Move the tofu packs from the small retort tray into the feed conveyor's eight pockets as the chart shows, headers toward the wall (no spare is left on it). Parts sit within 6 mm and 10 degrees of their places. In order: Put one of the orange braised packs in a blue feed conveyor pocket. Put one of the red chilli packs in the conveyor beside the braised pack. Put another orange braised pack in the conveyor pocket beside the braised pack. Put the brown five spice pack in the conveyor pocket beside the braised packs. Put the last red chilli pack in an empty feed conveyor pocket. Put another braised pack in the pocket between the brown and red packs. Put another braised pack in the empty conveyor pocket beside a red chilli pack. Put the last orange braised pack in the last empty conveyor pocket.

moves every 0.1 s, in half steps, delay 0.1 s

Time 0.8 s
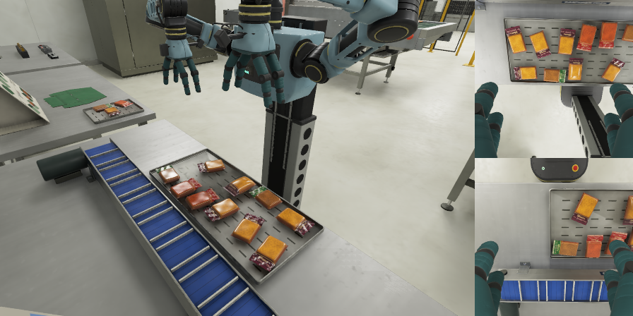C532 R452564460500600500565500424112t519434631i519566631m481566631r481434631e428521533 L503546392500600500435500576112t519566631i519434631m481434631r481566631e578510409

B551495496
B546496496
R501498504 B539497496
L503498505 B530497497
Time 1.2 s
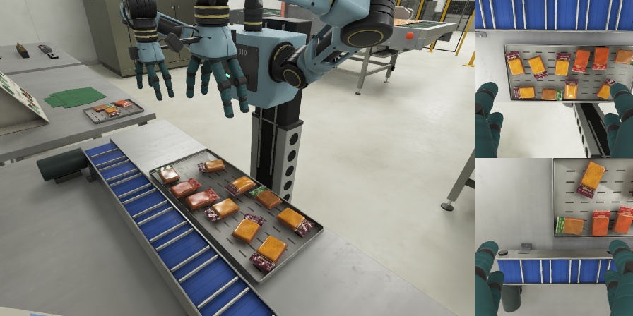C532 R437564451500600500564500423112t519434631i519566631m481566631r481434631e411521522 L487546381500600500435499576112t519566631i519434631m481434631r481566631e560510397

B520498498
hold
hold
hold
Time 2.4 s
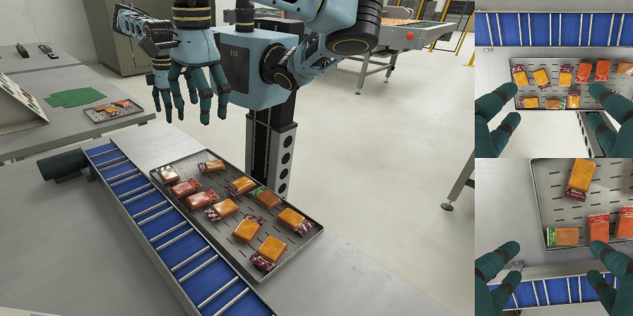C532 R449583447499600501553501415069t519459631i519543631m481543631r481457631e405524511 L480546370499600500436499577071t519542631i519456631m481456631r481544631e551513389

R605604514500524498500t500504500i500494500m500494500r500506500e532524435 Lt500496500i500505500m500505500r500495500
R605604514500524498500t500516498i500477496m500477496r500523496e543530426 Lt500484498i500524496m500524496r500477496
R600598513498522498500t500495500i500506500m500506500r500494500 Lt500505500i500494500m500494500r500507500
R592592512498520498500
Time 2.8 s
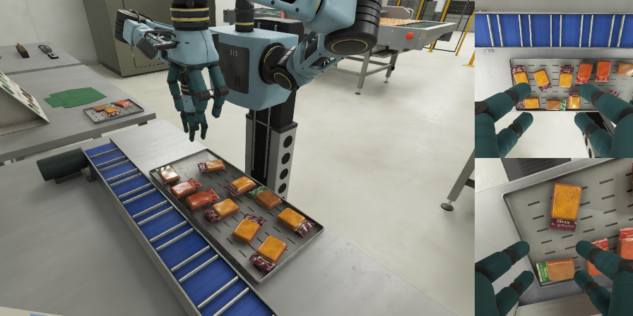C532 R466601448499600501540501408040t519470630i519527630m481527630r481473630e410528499 L480546370500600500436500577042t519530630i519473630m481473630r481528630e551512389

R573580510498518498500t500491501 Li500487501m500487501
R555568510498514498500
R534552506 Lr500502500
R517536505498504498500
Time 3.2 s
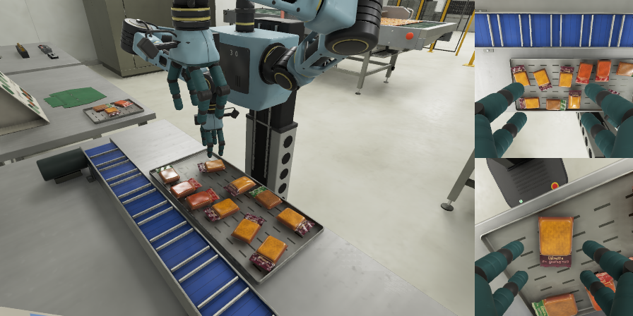C532 R479615449499600500531501405060t519461631i519538631m481538631r481462631e418534488 L480546370500600500436500577063t519540631i519461631m481461631r481539631e551512389

R509518502 L501498504
R503508504
hold
hold
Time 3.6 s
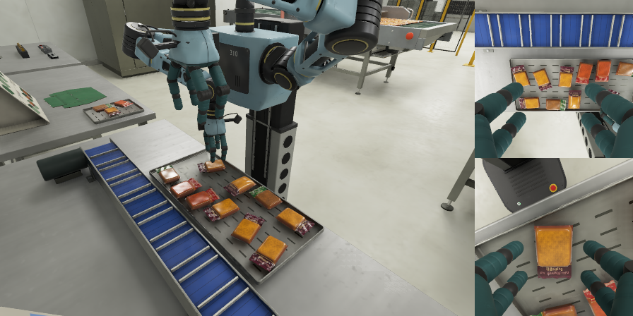C532 R480618449499600500529500404061t519461631i519538631m481538631r481462631e419536486 L480546370500600500436500577063t519540631i519460631m481460631r481539631e551512389

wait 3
R501498504 L502496508
R501498506
hold
hold
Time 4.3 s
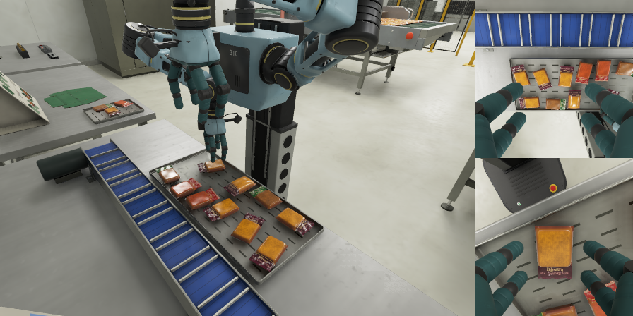C532 R480618449500600500530500404061t519461631i519538631m481538631r481462631e419536486 L480546370500600500436500577063t519540631i519460631m481460631r481539631e551512389

hold
R496518499
R495536495
R495550497e508520490
R498552498
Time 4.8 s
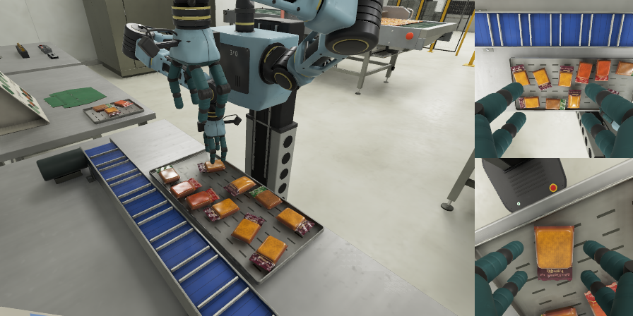C532 R480621449500600500530500404061t519461631i519538631m481538631r481462631e419538486 L480546370500600500436499577063t519540631i519460631m481460631r481539631e551512389

R498540500
R498528502
R499514504
hold
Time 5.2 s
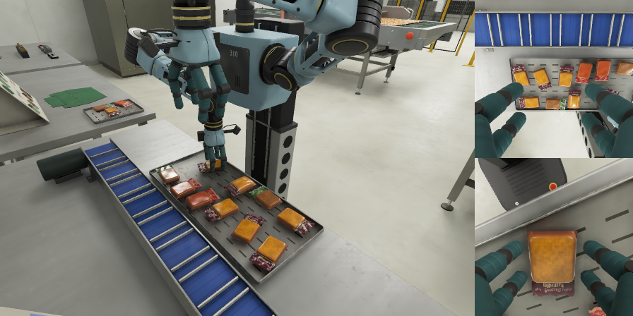C532 R479628448500600500530500404061t519461631i519538631m481538631r481462631e420541484 L480546370500600500436499577063t519540631i519460631m481460631r481539631e551513389

hold
hold
R500500502t500505500i500495500m500495500r500505500
hold
R500502502t500505500i500495500m500495500r500505500
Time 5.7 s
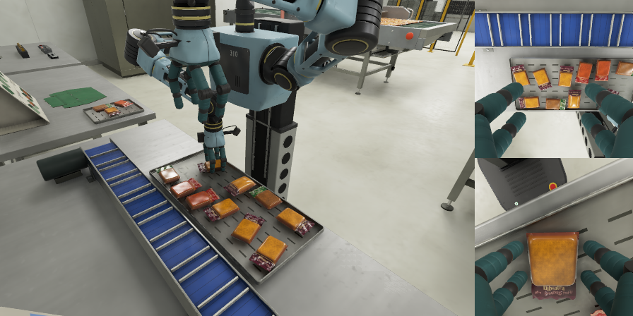C532 R479629449500600500530500404061t519461631i519538631m481538631r481462631e420541484 L480546370500600500436499577063t519540631i519460631m481460631r481539631e551513389

Rt500505500i500495500m500495500r500505500
Rt500505500i500495500m500495500r500505500
R501496504i500495500m500494500r500506500
R501478504t500507498i500488498m500488498r500512498
R496454501500498500500t500511497i500482496m500482496r500517496
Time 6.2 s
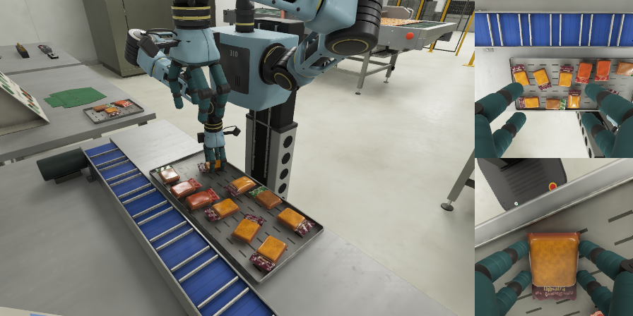C532 R479630449500600500530500404049t519467631i519533631m481533631r481467631e420541484 L480546370500600500436500577063t519540631i519460631m481460631r481539631e551513389

R480424494500494500500
R458406486500490500500t500510498
R425412470500484500500r500516497
R396430459502480500500e453474552
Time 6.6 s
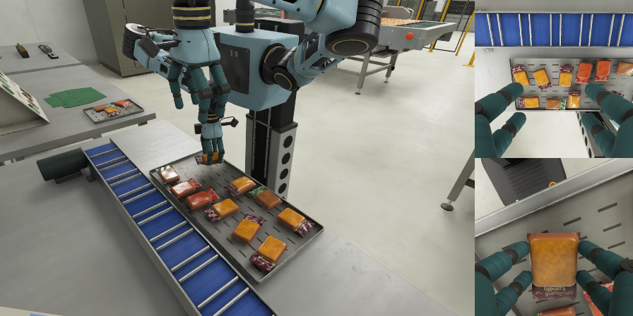C532 R478621448500600500531500405047t519468630i519532631m481532631r481468631e417536488 L480546370499600500436499577063t519540631i519460631m481460631r481539631e551513389

R376446451502478500500e455486552
R370452448500478500500e462490546
R369456446500478502500e471494538
R367462447500478502500
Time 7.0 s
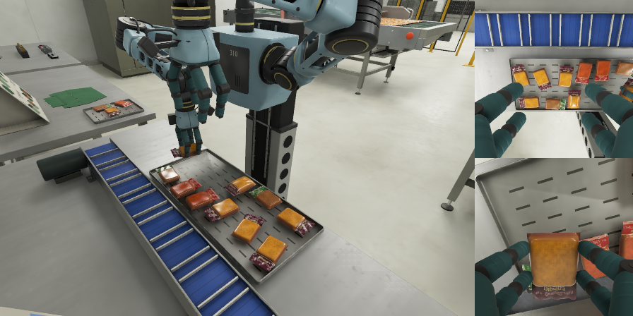C532 R457608440501600500544500410047t519468630i519532631m481532631r481468631e410533497 L480546370500600500436499577063t519540631i519460631m481460631r481539631e551512389

R365472447500478502500
R365484447498478502500
R370494450498480502500
R381500454498482502500e504518487
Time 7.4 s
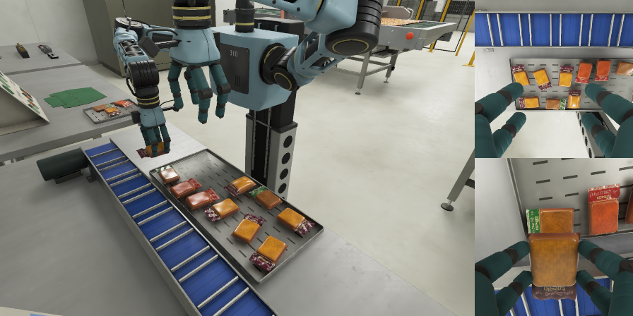C532 R434603431501600500555500417047t519468630i519532631m481532631r481468631e406534502 L480546370499600500436499577063t519540631i519460631m481460631r481539631e551513389

R399504461498484502500e507516484
R420506469498488502500e511512482
R445510478498492502500
R465510489
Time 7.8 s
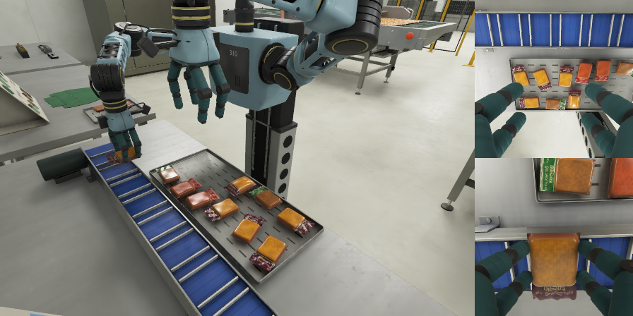C532 R415603424501600501563500422047t519468630i519532631m481532631r481468631e407537500 L480546370499600500436500577063t519540631i519460631m481460631r481539631e551512389

R483508495
hold
hold
hold
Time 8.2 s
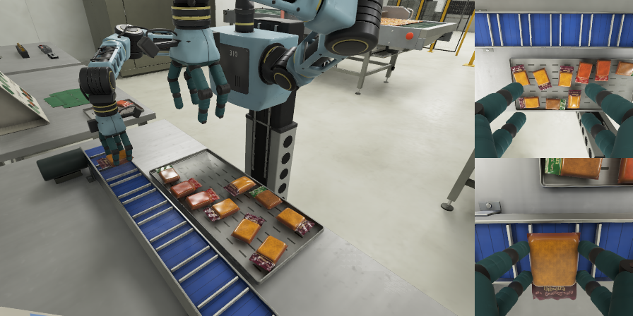C532 R410605422500600500564500423047t519468630i519532631m481532631r481468631e408539499 L480546370500600500436499577063t519540631i519460631m481460631r481539631e551513389

R501512504
R501526504
R501536504
R500536502
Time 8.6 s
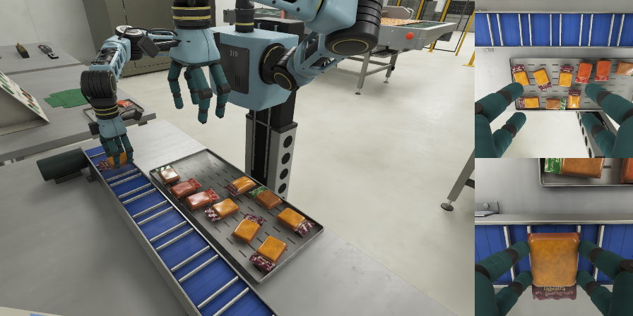C532 R411608422500600500564500423047t519468630i519532631m481532631r481468631e407540498 L480546370499600500436499577063t519540631i519460631m481460631r481539631e551513389

R500528502
R501520504
R501508504
hold
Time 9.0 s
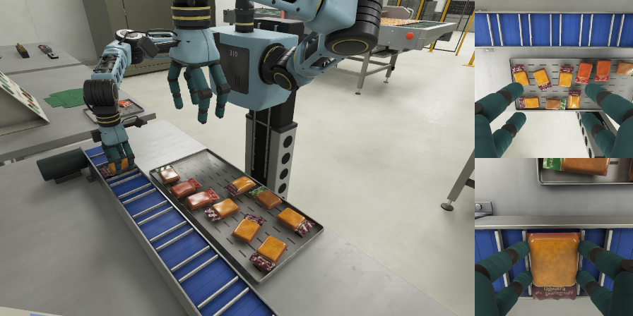C532 R411613422500600500564500423047t519468630i519532631m481532631r481468631e408543498 L480546370500600500436499577063t519540631i519460631m481460631r481539631e551513389

hold
R500500502t500507500i500487498m500487498r500512498
Rt500502500i500496500m500496500r500504500
Rt500499500i500501500m500501500r500499500
R501496504t500497500i500503500m500503500r500497500
R501488504t500496500i500505500m500505500r500496500
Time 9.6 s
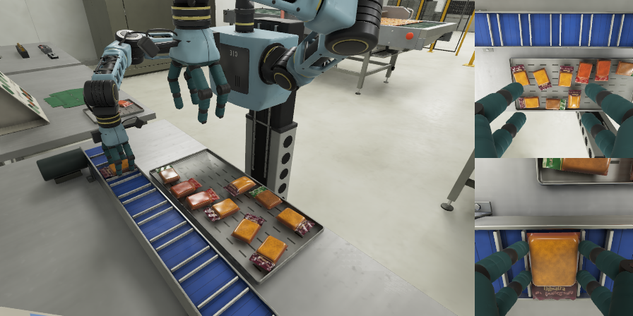C532 R411613422500600500564500423051t519467631i519533631m481534631r481467631e408543498 L480546370500600500436499577063t519540631i519460631m481460631r481539631e551513389

R503474504
R515454501r500497500
R533440500t500499500m500501500
R570450494t500499500e517470484
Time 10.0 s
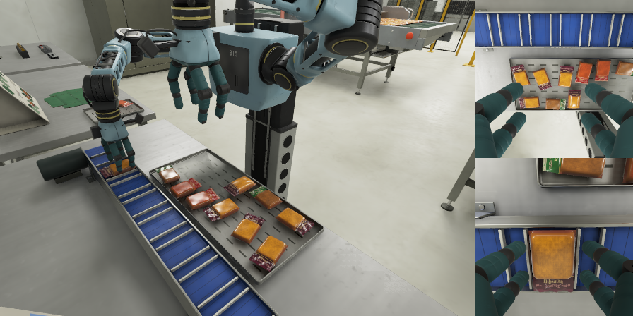C532 R412608422500600500564500423058t519463631i519537631m481537631r481463631e407541498 L480546370500600500436500577063t519540631i519460631m481460631r481539631e551513389

R606470489e529478470
R632488486500502498500e537486460
R640496485e544496453
R642500486e550496451
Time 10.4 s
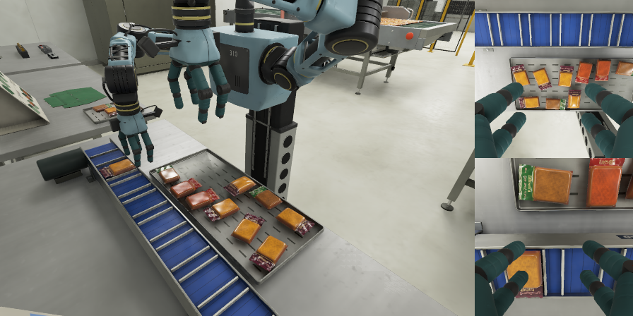C532 R426603420499600500564500423059t519463631i519538631m481538631r481463631e411537494 L480546370500600500436500577063t519540631i519460631m481460631r481539631e551513389

R636506487
R615530492
R584556494
R548572497
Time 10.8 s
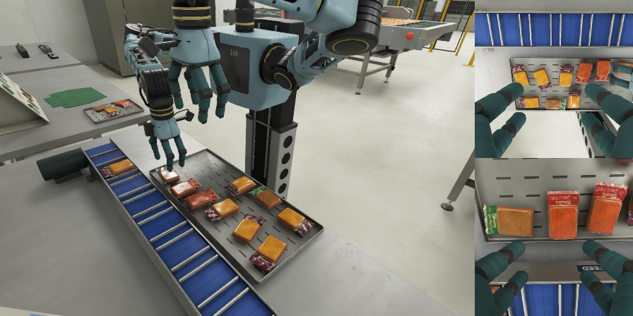C532 R451606416500600500564500423059t519463631i519538631m481538631r481463631e419537486 L480546370500600500436500577063t519540631i519460631m481460631r481539631e551512389

R520572500
R505556503
R499538504
R501518504
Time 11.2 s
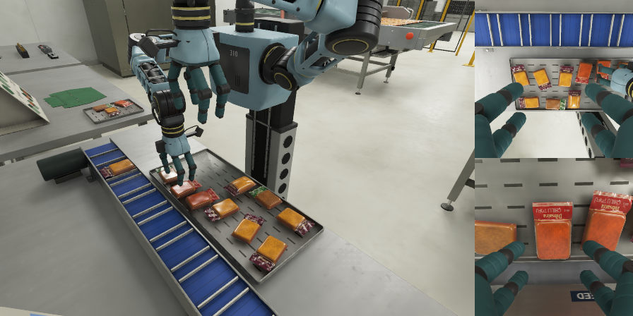C532 R455617415500600500564500423059t519463631i519538631m481538631r481463631e423543483 L480546370500600500436500577063t519540631i519460631m481460631r481539631e551512389

R501506504500500500500
hold
hold
R499518504e504506497
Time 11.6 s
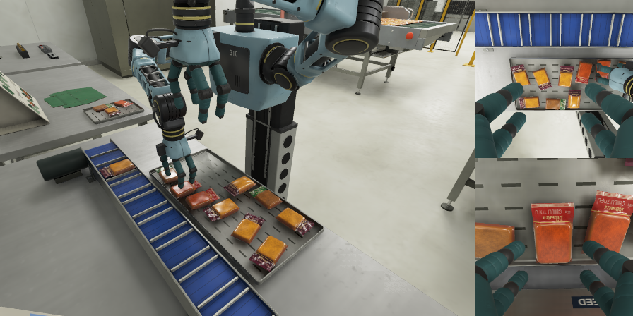C532 R456619415500600500564500423059t519463631i519538631m481538631r481463631e423545482 L480546370499600500436499577063t519540631i519460631m481460631r481539631e551512389

R499536504e507512495
R499548504
R501548504
R501538504
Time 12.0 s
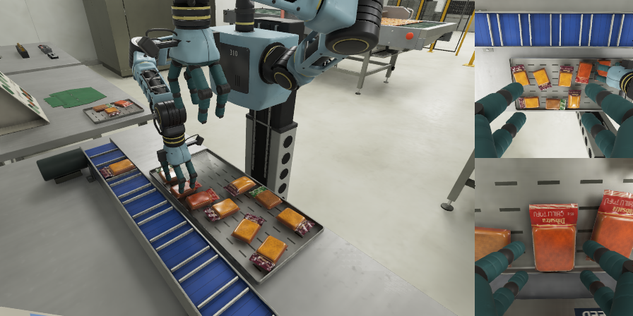C532 R455625416500600500564500423059t519463631i519538631m481538631r481463631e423546482 L480546370500600500436500577063t519540631i519460631m481460631r481539631e551512389

R500526502
R498512502
hold
hold
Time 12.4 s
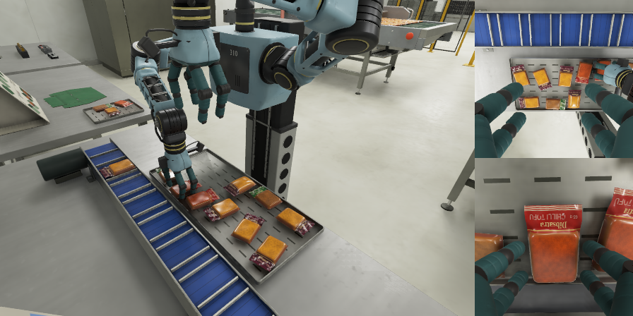C532 R455629415500600500564500423059t519463631i519538631m481538631r481463631e424549481 L480546370500600500436499577063t519540631i519460631m481460631r481539631e551512389

R501500504
hold
Rt500505500i500495500m500495500r500505500
hold
R500500502t500505500i500495500m500495500r500505500
R500502502t500505500i500495500m500495500r500505500
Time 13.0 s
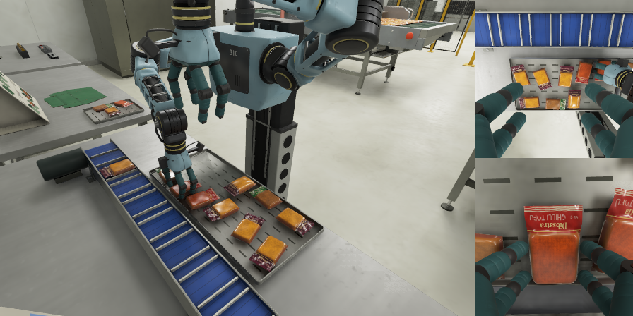C532 R455630416500600500564500423052t519466631i519535631m481535631r481466631e424550481 L480546370500600500436499577063t519540631i519460631m481460631r481539631e551512389

Rt500502500
Rt500506499i500490498m500490498r500510498
R500496502t500510498i500484497m500484497r500516497
R500476502t500511498i500483496m500483496r500517496
R501450504500504500500
R501422504500526500500
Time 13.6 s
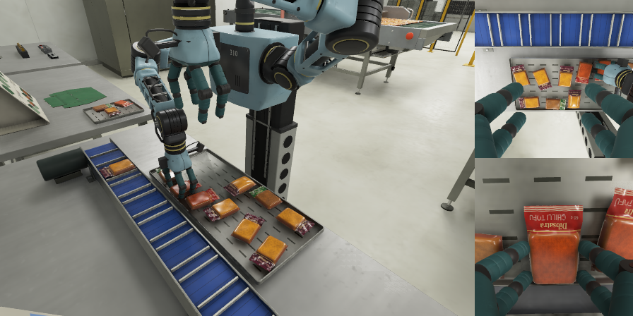C532 R455629415500600500564500423048t519468631i519532631m481532631r481468631e424549481 L480546370500600500436499577063t519540631i519460631m481460631r481539631e551512389

R499404504500554500500e493446507
R499400504500580500500e496440509
R495406505500596500500
R478422511500602500500
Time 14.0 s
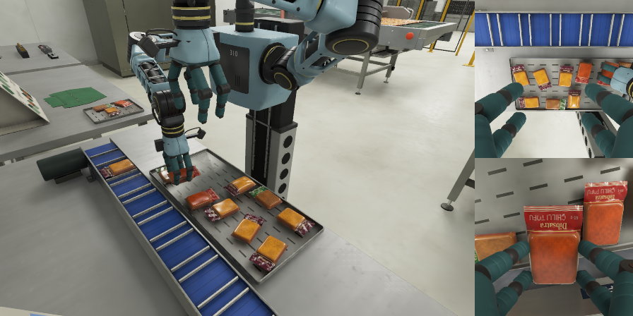C532 R455615416500600500542500409047t519468631i519532631m481532631r481468631e422541483 L480546370500600500436499577063t519540631i519460631m481460631r481539631e551512389

R457442519500604500500
R434464529500602500500e464470536
R425482533500602500500e461476540
R420494536500602500500e461480542
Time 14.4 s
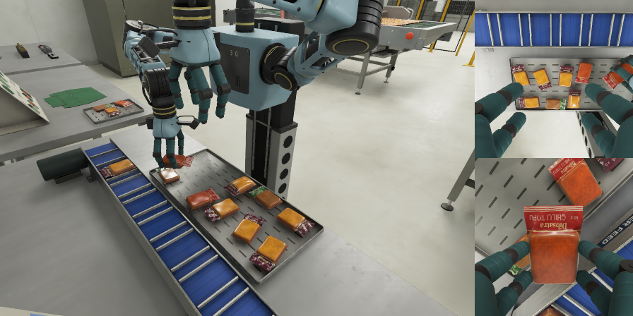C532 R449604418500600499482499402047t519468631i519532631m481532631r481468631e418534488 L480546370499600500436499577063t519540631i519460631m481460631r481539631e551512389

R418498537502604500500e463484542
R417498535502604500500e465488541
R417498535500604500500e467488541
R420500536500602500500e470488543
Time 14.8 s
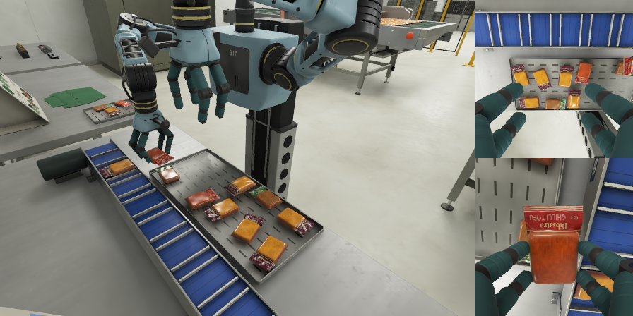C532 R435603424500600500429500430047t519468631i519532631m481532631r481468631e412531496 L480546370499600500436499577063t519540631i519460631m481460631r481539631e551512389

R418498537500602500500e474488542
R418498537500602500500e477490537
R417498535500604500500e479492537
R419498534500604502500e481492536
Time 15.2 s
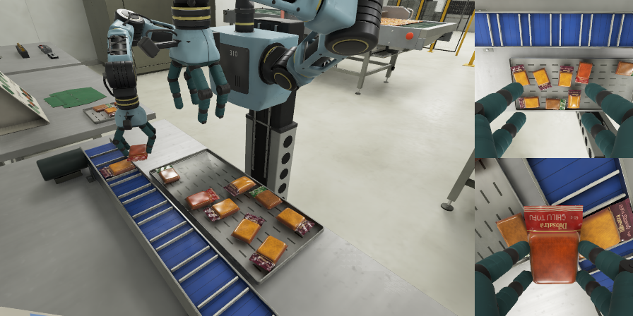C532 R421603430500600500401500484047t519468631i519532631m481532631r481468631e407528504 L480546370500600500436499577063t519540631i519460631m481460631r481539631e551513389

R419498534502602502500e484494534
R423498534502596500500e485496529
R429500532500588500500e487496527
R438502528500576502500
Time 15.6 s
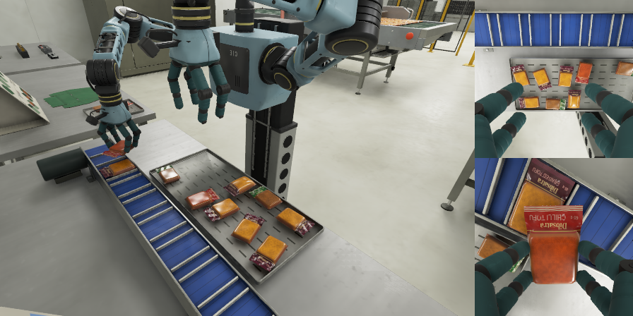C532 R408603436500600500410500543047t519468631i519532631m481532631r481468631e404527510 L480546370499600500436499577063t519540631i519460631m481460631r481539631e551513389

R449506522500560502500
R463510518500538500500
R472510514500520500500
R484508509
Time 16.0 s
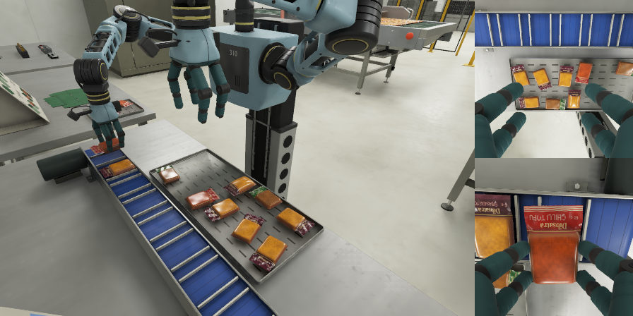C532 R399604440500600500431500573047t519468631i519532631m481532631r481468631e402527514 L480546370500600500436500577063t519540631i519460631m481460631r481539631e551512389

hold
hold
hold
R502512502
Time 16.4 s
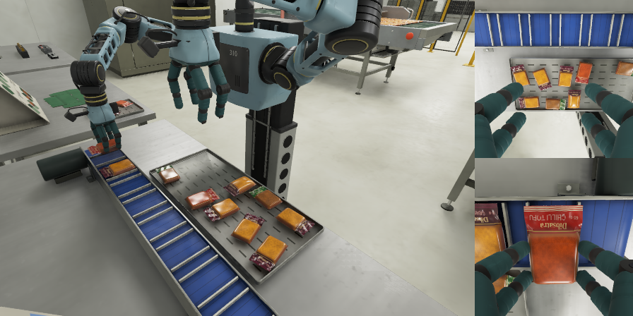C532 R396605441500600500436500577047t519468631i519532631m481532631r481468631e402528515 L480546370500600500436500577063t519540631i519460631m481460631r481539631e551512389

R502524502
R500534502
R500534502
R500528502
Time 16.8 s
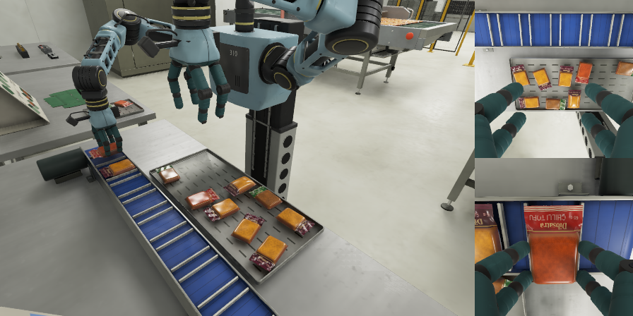C532 R396609441500600501435500576047t519468631i519532631m481532631r481468631e401529514 L480546370500600500436500577063t519540631i519460631m481460631r481539631e551512389

R502518502
hold
R501502504
hold
